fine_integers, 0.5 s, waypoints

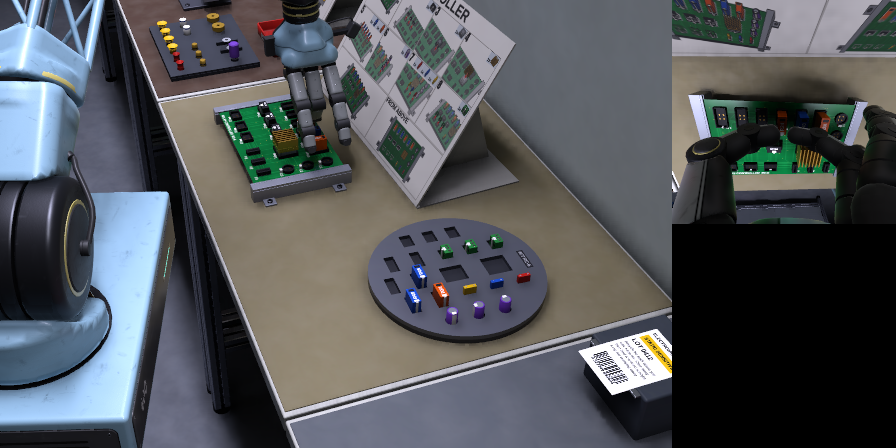R 339 713 65, 3 -6 -100, 31 -95 6, 8, tips 0 -17 157, 30 108 169, 0 14 159, -30 108 169. Camera 346 -684 919, 2 79 -62, 100 -3 0
33859,71269,6501,30435,4867,288,789,0,-1686,15729,3034,10817,16913,0,1433,15941,-3034,10786,16935

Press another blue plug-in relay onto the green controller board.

40115,56153,7488,28007,12939,518,944,0,-1789,15828,3034,12475,15690,0,1451,15956,-3034,12360,15808
